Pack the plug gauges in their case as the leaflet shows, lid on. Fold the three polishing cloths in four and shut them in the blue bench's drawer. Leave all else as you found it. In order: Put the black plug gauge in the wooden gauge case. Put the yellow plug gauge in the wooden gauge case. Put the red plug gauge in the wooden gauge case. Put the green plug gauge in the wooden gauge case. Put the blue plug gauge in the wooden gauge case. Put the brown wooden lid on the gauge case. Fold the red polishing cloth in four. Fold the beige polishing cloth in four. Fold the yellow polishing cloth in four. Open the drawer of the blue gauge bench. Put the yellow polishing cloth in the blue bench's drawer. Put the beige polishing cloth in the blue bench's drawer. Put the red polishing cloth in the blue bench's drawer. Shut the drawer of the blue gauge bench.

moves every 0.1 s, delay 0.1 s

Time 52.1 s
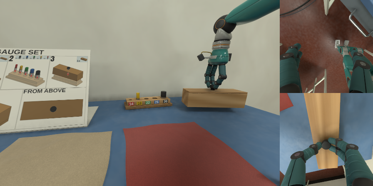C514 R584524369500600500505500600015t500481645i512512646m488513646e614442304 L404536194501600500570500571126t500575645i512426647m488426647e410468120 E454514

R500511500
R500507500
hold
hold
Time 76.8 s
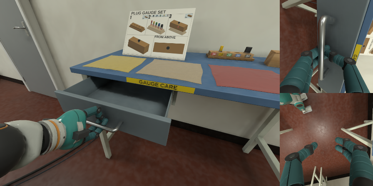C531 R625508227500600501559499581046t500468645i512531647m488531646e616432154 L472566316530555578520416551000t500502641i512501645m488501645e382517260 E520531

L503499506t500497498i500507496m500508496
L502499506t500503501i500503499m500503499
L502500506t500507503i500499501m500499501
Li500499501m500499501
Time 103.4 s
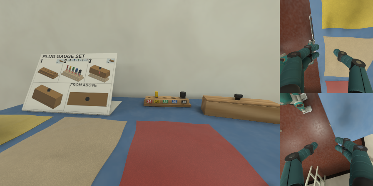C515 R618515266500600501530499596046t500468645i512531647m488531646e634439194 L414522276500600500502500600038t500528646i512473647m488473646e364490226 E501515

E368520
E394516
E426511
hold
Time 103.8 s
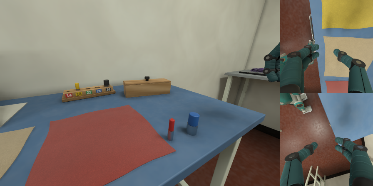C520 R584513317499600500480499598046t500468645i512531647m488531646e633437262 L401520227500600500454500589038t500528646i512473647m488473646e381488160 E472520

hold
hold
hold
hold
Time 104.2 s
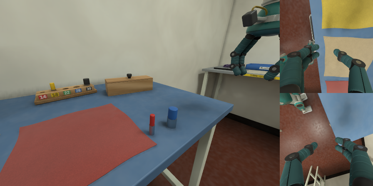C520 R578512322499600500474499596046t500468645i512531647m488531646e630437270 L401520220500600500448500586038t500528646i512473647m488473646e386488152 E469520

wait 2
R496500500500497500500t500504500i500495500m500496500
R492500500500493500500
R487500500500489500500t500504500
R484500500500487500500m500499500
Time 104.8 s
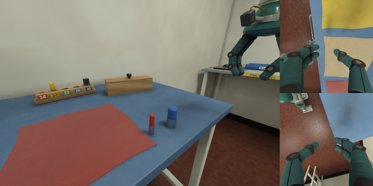C520 R575513322499600500465499594039t500471645i512527647m488528646e630438272 L401520220500600500448500586038t500528646i512473647m488473646e386488152 E469520

R481500500500484500500t500507499i500495499m500495500
R479500499500482499500t500501500i500499500m500499500
R478500499500482500500t500505499i500496499m500496500
R479501499500482500500t500498501i500502501m500501501
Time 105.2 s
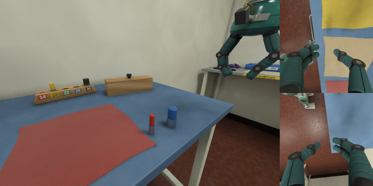C520 R566513322500600500442500581033t500475645i512524646m488526646e627440279 L401520220500600500448500586038t500528646i512473647m488473646e386488152 E469520

R479501499500482500500t500498501
R479501499500482500500
R480500498500482500500i500501500
R480500498500481500500
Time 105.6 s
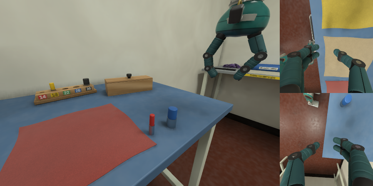C520 R557513321500600500422500563035t500473646i512526647m488526647e624444287 L401520220500600500448500586038t500528646i512473647m488473646e386488152 E469520

R480501498500481500500
R481501498501482500500
R481501497501482500500
R481501496500482500500
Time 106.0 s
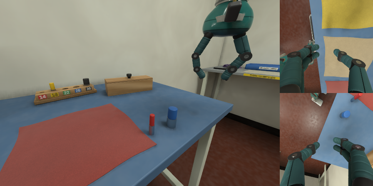C520 R549513320500600500408499538036t500473646i512526647m488526647e620447295 L401520220500600500448500586038t500528646i512473647m488473646e386488152 E469520

R482501496500482500500
R482501496500482500500
R483501496500482499500
R483501496500482499500
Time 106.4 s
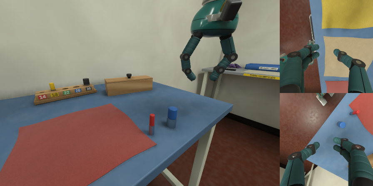C520 R541514318500600500401500512036t500473646i512526647m488526647e614450302 L401520220500600500448500586038t500528646i512473647m488473646e386488152 E469520

R483502495500482500500
R484502495500482500500e486503512
R484502494500482500500
R483502494500482500500
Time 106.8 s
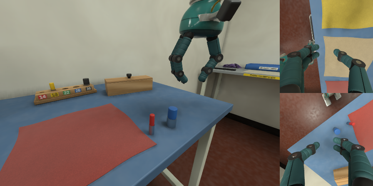C520 R534514316500600500401500484036t500473646i512526647m488526647e608452307 L401520220500600500448500586038t500528646i512473647m488473646e386488152 E469520

R484503494500482500500
R484504495500481500500
R485504494500481500500
R485504494500482500500
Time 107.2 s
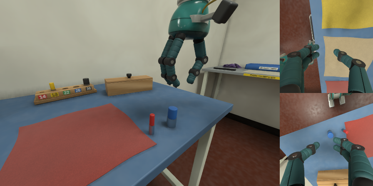C520 R527516314500600500410501457036t500473646i512526647m488526647e602456312 L401520220500600500448500586038t500528646i512473647m488473646e386488152 E469520

R484504494500482500500
R484505494500482501500
R485505493500482501500
R486505493500482500500
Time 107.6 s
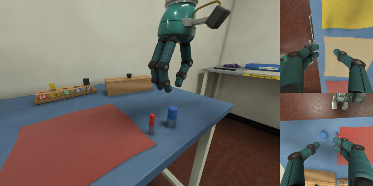C520 R520518311500600500425500434036t500473646i512526647m488526647e595459316 L401520220500600500448500586038t500528646i512473647m488473646e386488152 E469520

R486506493500482500500
R486506493500482500500
R486506492500482500500e484503506
R487506492500482500500
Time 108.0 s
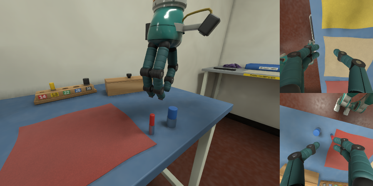C520 R514520308500600500445500416036t500473646i512526647m488526647e588462320 L401520220500600500448500586038t500528646i512473647m488473646e386488152 E469520

R488506493500483500500
R490506493500485500500
R492504495500489500500
R494503496500492500500
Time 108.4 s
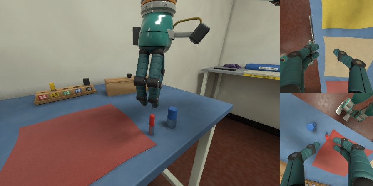C520 R509523305500600500465500406036t500473646i512526647m488526647e583464321 L401520220500600500448500586038t500528646i512473647m488473646e386488152 E469520

hold
hold
hold
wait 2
R500504500t500503499i500498499m500497499
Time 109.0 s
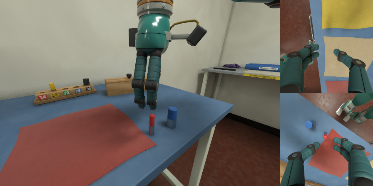C520 R509523304500600500469500405036t500473646i512526647m488526647e582464322 L401520220500600500448500586038t500528646i512473647m488473646e386488152 E469520

R500509501500499500500t500507498i500495498m500494498
R501514501t500503499i500498499m500497499
R501516501t500506498i500495499m500495499
R500518501t500500501i500501501m500500501
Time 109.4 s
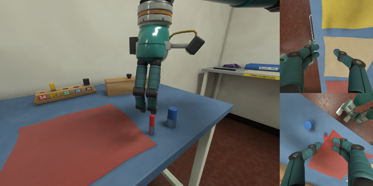C520 R509529305500600500469500405027t500478644i512522645m488522646e582467322 L401520220500600500448500586038t500528646i512473647m488473646e386488152 E469520

R500518501501500500500t500503500i500498500m500498500
R501515501t500496502i500502501m500502501
R501511501t500497501i500501501
hold
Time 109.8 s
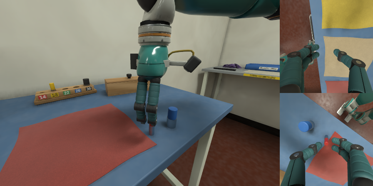C520 R509535305500600500469500405028t500477645i512522646m488522646e582471322 L401520220500600500448500586038t500528646i512473647m488473646e386488152 E469520

hold
R500500500
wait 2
Rt500505500i500495500m500495500
hold
Rt500505500i500494500m500495500
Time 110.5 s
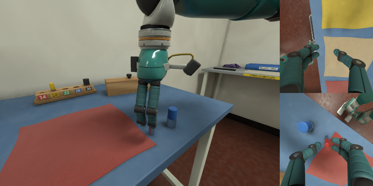C520 R509535305500600501469500405023t500480646i512520647m488520647e582471322 L401520220500600500448500586038t500528646i512473647m488473646e386488152 E469520

Rt500505500i500494500m500495500
Rt500505500i500495500m500495500
Rt500505500i500494500m500495500
Rt500505500i500494500m500495500
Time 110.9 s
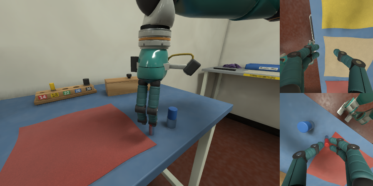C520 R509535305500600501469500405012t500485645i512514647m488514647e582471322 L401520220500600500448500586038t500528646i512473647m488473646e386488152 E469520

Rt500505500i500494500m500495500
Rt500505500i500494500m500495500
Rt500500499i500499499m500495500
Rt500499500m500495500
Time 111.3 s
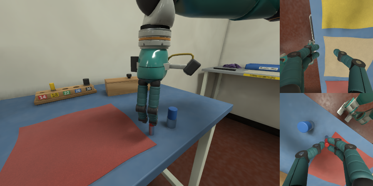C520 R509535305500600501469500405004t500488646i512511648m488509647e582471322 L401520220500600500448500586038t500528646i512473647m488473646e386488152 E469520

Rt500503499i500496498m500499499
Rt500508497i500493498m500497498
Rt500512495i500490497m500495497
Rt500512495i500489496m500494497
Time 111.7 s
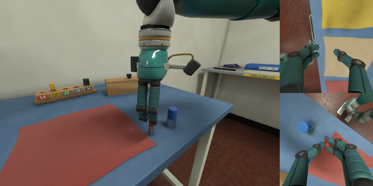C520 R509535305500600501469500405000t500491645i512511647m488505645e582471322 L401520220500600500448500586038t500528646i512473647m488473646e386488152 E469520

Rt500510496i500488496
Rt500508497i500487495
hold
hold
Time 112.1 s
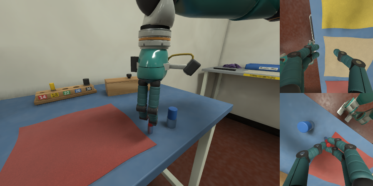C520 R509535305500600501469500405000t500492645i512511648m488502644e582471322 L401520220500600500448500586038t500528646i512473647m488473646e386488152 E469520

R500495500t500510495i500485494m500497499
R500489500t500511495
R500483500m500496499
R499480500i500485493m500496498
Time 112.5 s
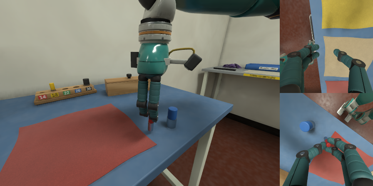C520 R509531305500600501469500405000t500492645i512511648m488501644e582469322 L401520220500600500448500586038t500528646i512473647m488473646e386488152 E469520

R497477503t500511495i500484493
R496476506
R493477509i500493497m500498499
R492481511t500506498i500497499m500499500
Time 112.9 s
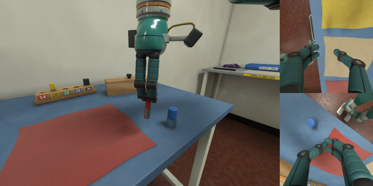C520 R507521307500600501469501405000t500495644i512502644m488502644e581464322 L401520220500600500448500586038t500528646i512473647m488473646e386488152 E469520

R492486510
R493490508i500496499
R496495505t500506497i500495498m500497499
R499498502
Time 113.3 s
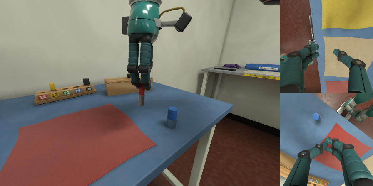C520 R505517311500600500469500405000t500496644i512503645m488503645e579463322 L401520220500600500448500586038t500528646i512473647m488473646e386488152 E469520

hold
Rt500506497
hold
B501500506
B503500517
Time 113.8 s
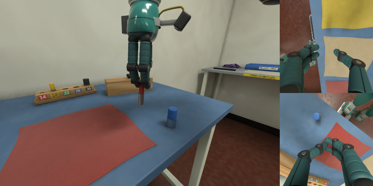C520 R505517311500600501469501405000t500496644i512503645m488503645e579463322 L401520220500600500448499586038t500528646i512473647m488473646e386488152 E469520

B505499530
B507499542
B509498552
B511498560
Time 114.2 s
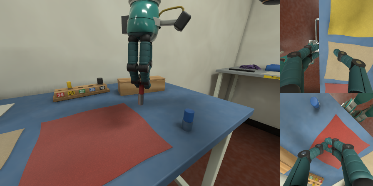C520 R505517311500600501469501405000t500496644i512503645m488503645e579463322 L401520220500600501448499586038t500528646i512473647m488473646e386488152 E469520

B513498567
B514498573
B514498576
B513499576
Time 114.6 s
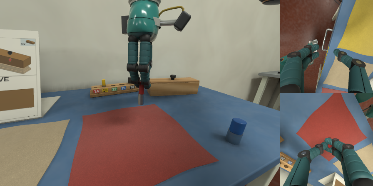C520 R505517311500600500469500405000t500496644i512503645m488503645e579463322 L401520220500600501448499586038t500528646i512473647m488473646e386488152 E469520

B513499575
B513498573
B512498568
B511498561
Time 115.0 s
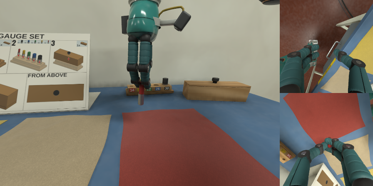C520 R505517311500600500469500405000t500496644i512503645m488503645e579463322 L401520220500600501448499586038t500528646i512473647m488473646e386488152 E469520

B510499552
B508499542
B505499531
B503499519
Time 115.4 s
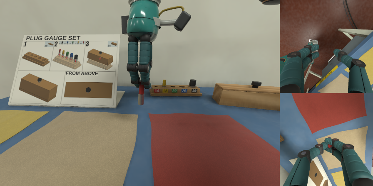C520 R505517311500600500469501405000t500496644i512503645m488503645e579463322 L401520220500600501448499586038t500528646i512473647m488473646e386488152 E469520

hold
hold
hold
hold
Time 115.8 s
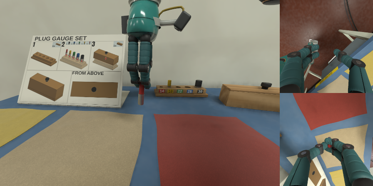C520 R505517311500600501469501405000t500496644i512503645m488503645e579463322 L401520220500600500448500586038t500528646i512473647m488473646e386488152 E469520

hold
E491496
E470488
E449479
E442477
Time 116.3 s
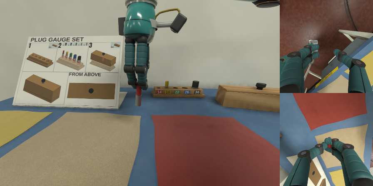C519 R499517311500600501476501403000t500496644i512503645m488503645e572463327 L402521214500600500443500582038t500528646i512473647m488473646e391489144 E465519

E457482
hold
hold
hold
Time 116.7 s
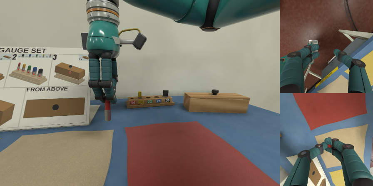C514 R484519309500600501493501400000t500496644i512503645m488503645e553465338 L405523196500600500429500571038t500528646i512473647m488473646e407490126 E455514

hold
hold
hold
R504500506500499500500
R510500512500497500500
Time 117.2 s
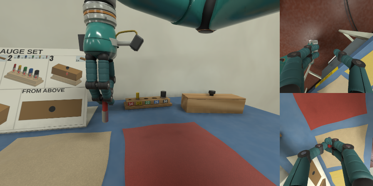C514 R484519310500600501494501400000t500496644i512503645m488503645e554465338 L405523195500600500429500570038t500528646i512473647m488473646e407491125 E454514

R515500520501496499500
R518500525501495499500
R519499531501494499500
R519500534501494499500
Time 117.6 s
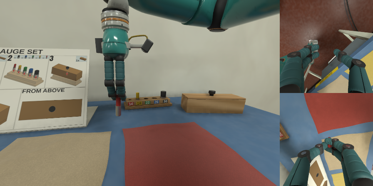C514 R492519320501600502502502400000t500496644i512503645m488503645e564464337 L405523195500600500429499570038t500528646i512473647m488473646e407491125 E454514

R517500535501493499500
R515500535501493499500
R511499534501493499500
R507500534501493499500
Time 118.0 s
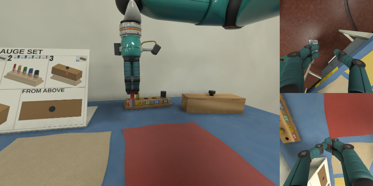C514 R498519336502600502512502401000t500496644i512503645m488503645e572463336 L405523195500600500429499570038t500528646i512473647m488473646e407491125 E454514

R503500533502493499500
R500500532502494499500
R496500532
R493500534500499500500e489500502
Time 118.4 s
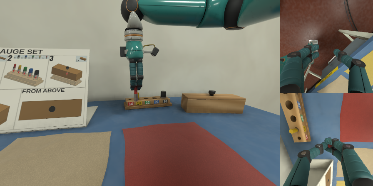C514 R498519350503600504520503402000t500496644i512503645m488503645e570464336 L405523195500600500429500570038t500528646i512473647m488473646e407491125 E454514

R490501535t500507497i500494498m500496499
R488501536
R488503536501500500500t500508496i500493497m500495498
R489503535t500510495i500492496m500494497
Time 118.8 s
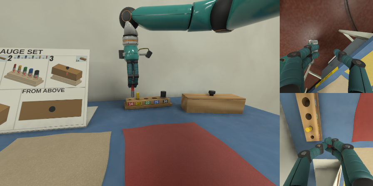C514 R494520366503600503521503402000t500496644i512503646m488502645e562466338 L405523195500600500429500570038t500528646i512473647m488473646e407491125 E454514

R491505532
R493506527t500511494i500491496m500493497
R495508520
R497508514t500509496i500493497m500495498
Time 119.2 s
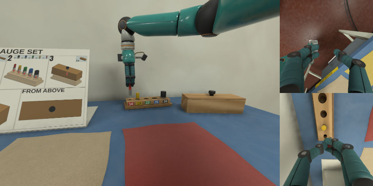C514 R490523377503600503521503402000t500496644i512502645m488502645e554468338 L405523195500600500429500570038t500528646i512473647m488473646e407491125 E454514

R499505508t500507497i500494498m500496499
Ri500495498
hold
R500500499i500494498m500495498
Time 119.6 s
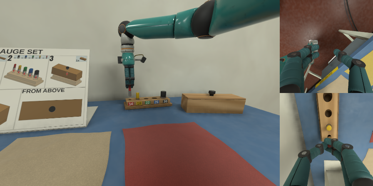C514 R490524379503600504521503402000t500496644i512502646m488503645e552469338 L405523195500600500429499570038t500528646i512473647m488473646e407491125 E454514

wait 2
Rt500508496
hold
R500500500
R500502500
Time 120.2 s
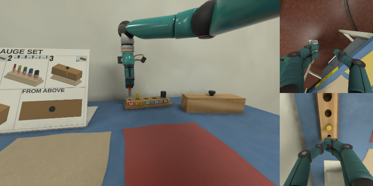C514 R490524379503600504521503402000t500496645i512502646m488502645e552469338 L405523195500600500429500570038t500528646i512473647m488473646e407491125 E454514

R500505501501500501500i500494497
R500506501
R500505501501500500500
R500505500502500500500
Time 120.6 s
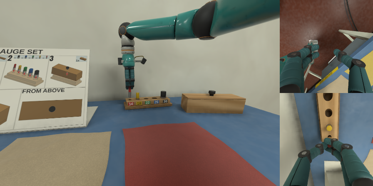C514 R490526380502600505521505402000t500496645i512502646m488502645e553470338 L405523195500600500429500570038t500528646i512473647m488473646e407491125 E454514

R500506500
R500504500
R499503500
R500502500
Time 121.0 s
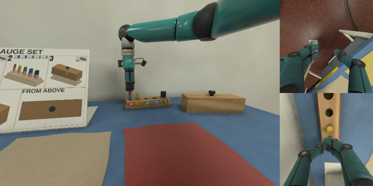C514 R490528380502600507521506402000t500496645i512502646m488502645e554471338 L405523195500600500429500570038t500528646i512473647m488473646e407491125 E454514

R500502500
R500503500
R500504500
R500504500
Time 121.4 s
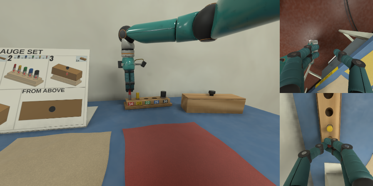C514 R490530380502600507521506402000t500496645i512502646m488502645e554471338 L405523195500600500429500570038t500528646i512473647m488473646e407491125 E454514

R500504500
R500505500
R500505500
R500505500
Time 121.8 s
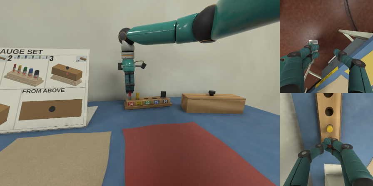C514 R490532380502600507521506402000t500496645i512502646m488502645e554472338 L405523195500600500429500570038t500528646i512473647m488473646e407491125 E454514

R500504500
R500504500
R500504500
R500504500
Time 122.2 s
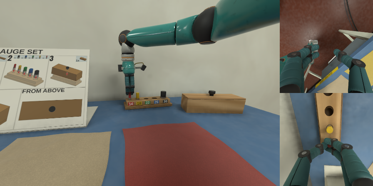C514 R490534380502600507521506402000t500496645i512502646m488502645e554473338 L405523195500600500429500570038t500528646i512473647m488473646e407491125 E454514

R500504500
R500505500
R500500500t500509496m500494498
Rt500510495i500493496m500494497
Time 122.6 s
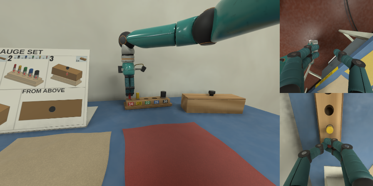C514 R490535380502600507521506402000t500496644i512501646m488502645e553474338 L405523195500600500429499570038t500528646i512473647m488473646e407491126 E454514

Ri500493497
hold
hold
hold
